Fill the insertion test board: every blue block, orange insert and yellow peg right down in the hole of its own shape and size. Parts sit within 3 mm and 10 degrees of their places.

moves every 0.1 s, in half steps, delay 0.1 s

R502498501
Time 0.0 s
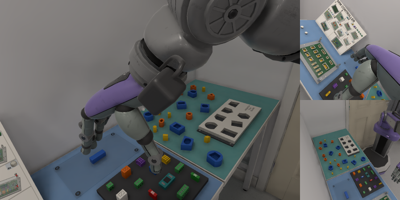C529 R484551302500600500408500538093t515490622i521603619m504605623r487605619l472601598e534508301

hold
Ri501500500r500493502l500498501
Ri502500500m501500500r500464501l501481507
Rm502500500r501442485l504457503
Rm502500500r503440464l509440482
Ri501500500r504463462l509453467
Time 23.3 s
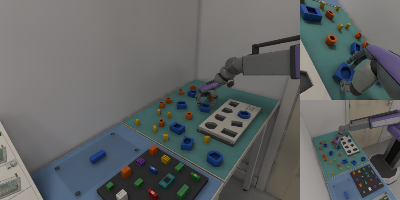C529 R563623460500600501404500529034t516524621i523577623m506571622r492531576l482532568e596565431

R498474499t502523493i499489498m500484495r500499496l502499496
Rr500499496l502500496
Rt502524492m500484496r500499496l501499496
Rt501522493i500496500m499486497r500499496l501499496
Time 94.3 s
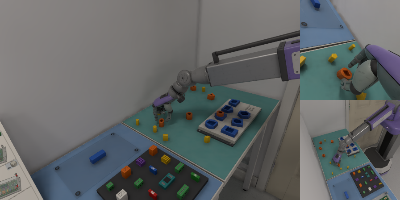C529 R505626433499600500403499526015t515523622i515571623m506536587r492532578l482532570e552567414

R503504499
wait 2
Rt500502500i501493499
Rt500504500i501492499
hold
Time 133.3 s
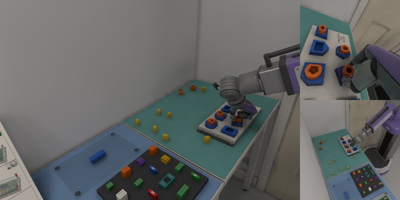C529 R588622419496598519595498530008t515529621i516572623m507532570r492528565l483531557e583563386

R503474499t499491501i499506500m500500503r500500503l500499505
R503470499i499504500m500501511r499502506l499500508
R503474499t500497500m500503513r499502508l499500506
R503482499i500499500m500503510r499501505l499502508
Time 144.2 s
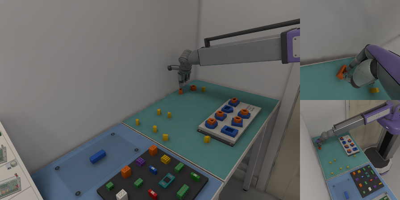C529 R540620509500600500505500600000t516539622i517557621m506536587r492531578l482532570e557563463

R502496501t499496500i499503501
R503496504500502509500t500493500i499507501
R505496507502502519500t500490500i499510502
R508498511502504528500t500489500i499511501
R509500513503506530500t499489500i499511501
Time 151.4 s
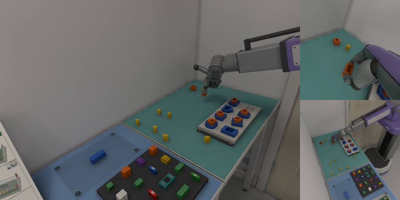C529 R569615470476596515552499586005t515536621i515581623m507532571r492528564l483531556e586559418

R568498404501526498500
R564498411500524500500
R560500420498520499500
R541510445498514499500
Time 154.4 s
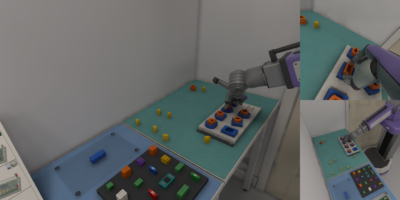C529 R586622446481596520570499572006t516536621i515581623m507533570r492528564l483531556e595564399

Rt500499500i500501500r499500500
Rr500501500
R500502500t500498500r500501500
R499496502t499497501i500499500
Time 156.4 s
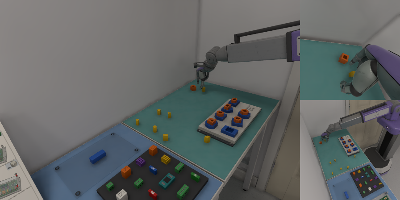C529 R565618511497600499485501599025t515517622i515579623m507536587r492531578l482532570e586560466

R480516557504478497500
R490522529504486497500
R498516508
R500506500
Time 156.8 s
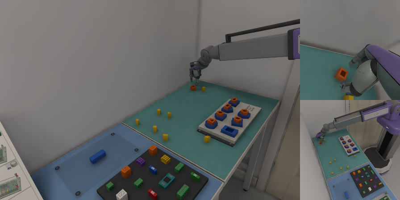C529 R562621521500600500471500596025t515517622i515579623m507536587r492531578l482532570e584564474

hold
hold
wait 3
R501496498
hold
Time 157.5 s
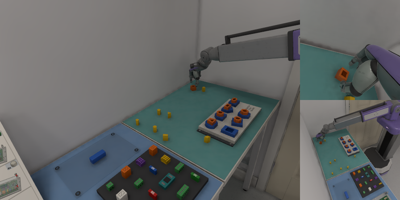C529 R562621521500600500471500596025t515517622i515579623m507536587r492531578l482532570e584564474

hold
hold
R502510501500498500500t500501500i500496500
R501524503t500502500i500494500
R501528503i500494500
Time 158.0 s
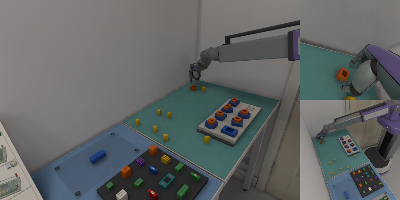C529 R562623521500600500470500595024t515517622i515577623m507536587r492531578l482532570e584565474

R500520500499500502500t500503500
R500510500
Rt500503500
Rt500501500
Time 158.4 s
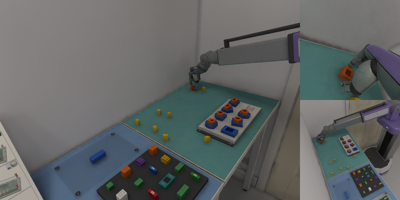C529 R561627522499600500470500595018t515521622i515572623m507536587r492531578l482532570e584569475

Rt501507499i501493499m500500498r500500498l500500499
Rt500502500i499500500m500501500r499500500l500500501
Rt500504500i500499500
Rt499503501i499500501
Ri500498500
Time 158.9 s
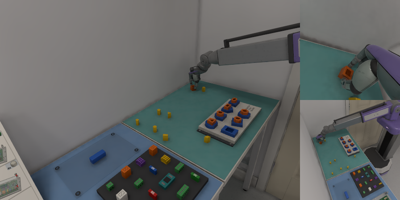C529 R561627522499600500470500595012t515526622i515570623m507537586r491531578l482532570e584569475

Rt500504500i500497500
Rt500505500i500495500
Rt500502500
R501492498t501506498i501495499m500499500r500500499l501500500
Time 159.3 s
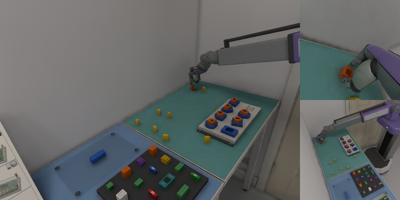C529 R561627522499600500470500595009t515528623i515567623m507537586r491531579l482532570e584569475

R501484498t502513495i502488497m500498496r501499496l501500497
R503472499t502520492i503481495l502499496
R504464500t502519493m500498496r500499496
R504468500m500498496r500499496l502500496
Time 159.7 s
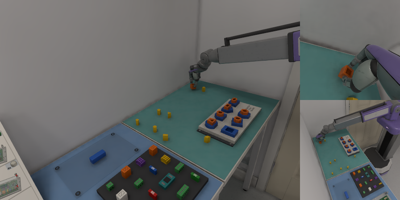C529 R561623522499600500470500595006t515530621i515567622m507535583r492531575l483531567e584567475

R503482499i503481495m500498496r500499496l501499496
Rm500499496r500499496l501499496
Rm500499496r500499496l501499496
Rm500499496r500499496
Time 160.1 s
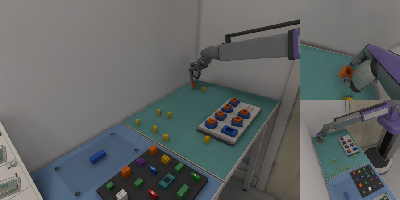C529 R562621522500600500470500595005t515530621i516566623m507533578r492529571l484530562e585563475

R501494498m500499496r500499496l500500498
R504478493500504500500m500499496r500499496l500501498
R504462482500508500500
R509456451500514500500m500500497r500500496l500501498
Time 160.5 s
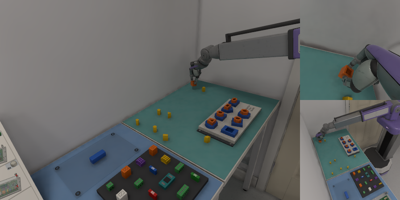C529 R562618521499600500472500596004t515530621i516566623m507532574r492528567l483530558e585562475

R512460419501518498500
R516472396501524498500
R516486387501526498500t502517494m500500498r500501498
R515494385500530500500
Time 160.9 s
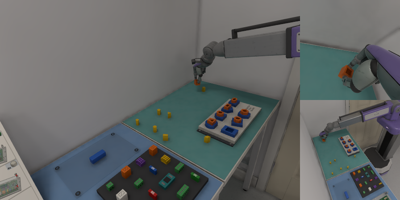C529 R564611505500600500485500599004t515530621i516566623m507532571r492528565l483531556e585555460

R512496386500530500500
R512498386500532500500
R512500381499534497500
R512500381499534497500
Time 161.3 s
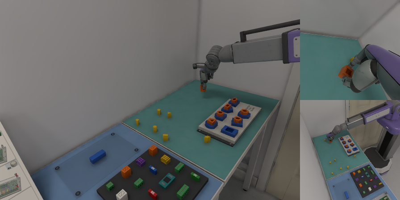C529 R567611482499600501506499600004t515530621i516566623m507532570r492529564l483531556e584554437

R510500382499534497500
R511500380498534499500
R513498379498536499500
R516500383499534497500
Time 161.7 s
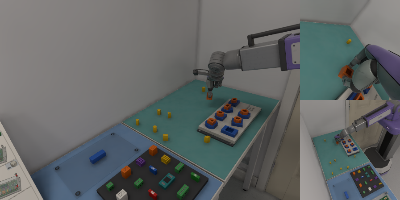C529 R569611455500600502532498595004t515530621i516566623m507532570r492529564l483531556e580554411

R515502385499534497500
R514502382499532497500
R514500377498532499500
R514498377496530498500
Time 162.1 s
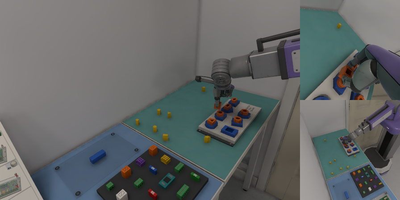C529 R572611431502600503553497585004t515530621i516566623m507532570r492529564l483531556e579553392

R514498382496528498500
R512506392496524498500
R509518406498520499500
R504528439498514499500
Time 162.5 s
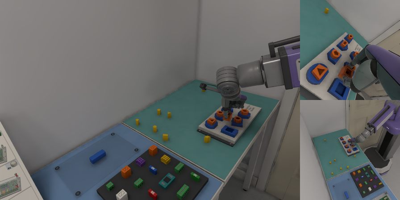C529 R574612409502600502566497575004t515530621i516566623m507532570r492529564l483531556e578554376

R502530470498508499500
R500522491496504498500
hold
hold
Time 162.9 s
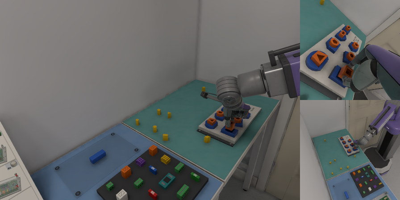C529 R574617406503600501569497572004t515530621i516566623m507532570r492529564l483531556e577558374

hold
hold
hold
R502500501
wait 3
R504502502500502500500
R504506502
R504510500
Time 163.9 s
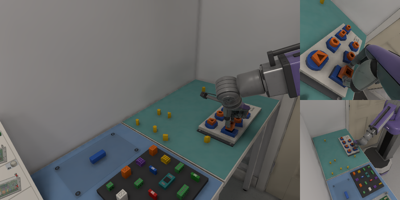C529 R574617406503600501569497572004t515530621i516566623m507532570r492529564l483531556e577558374

R503512499
R502512501
R501512503
R501512503
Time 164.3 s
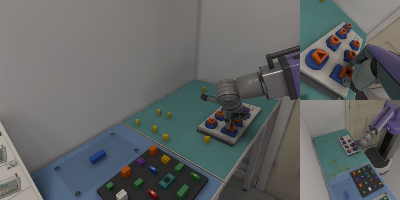C529 R574620406503600501570497572004t515530621i516566623m507532570r492529564l483531556e576560374

R499510502
R499506502
hold
hold
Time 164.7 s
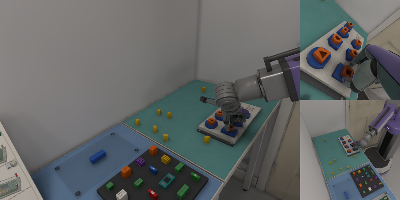C529 R574622406503600501570497572004t515530621i516566623m507532570r492529564l483531556e576562374

hold
R502500501t501509497i501490498
Rt499500500i499500500r500500501
Rt500499500i500501500r500500501
Rr500500499
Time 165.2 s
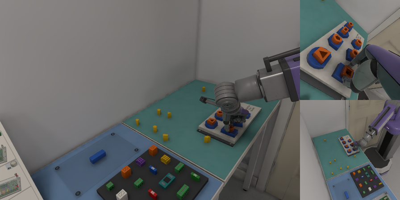C529 R574622406503600501570497572006t515529622i515567623m507532570r492529564l483531556e576562374

R503498499t501500500i501500500r500500499
R501492498t500499500i500501500
R500478500t500496500i500504500
R496464500501498503500
